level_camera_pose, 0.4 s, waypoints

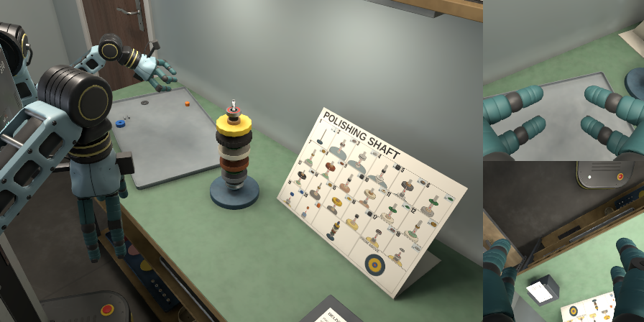R -209 459 452, 0 100 0, -20 0 98, 112, tips 19 -66 131, 19 66 131, -19 66 131, -19 -66 131. L -214 578 1186, 79 59 15, 19 -1 -98, 37, tips 19 27 111, 19 -26 111, -19 -26 111, -19 26 111. Base. Camera 812, 0 60 80, 100 0 0
R448615363500600500480500598112t500500500i500500500m500500500r500500500 L447645546579559515519499402037t500500500i500500500m500500500r500500500 B500500500

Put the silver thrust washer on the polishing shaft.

L428657581566564539551500414038i500499500m500499500r500501500
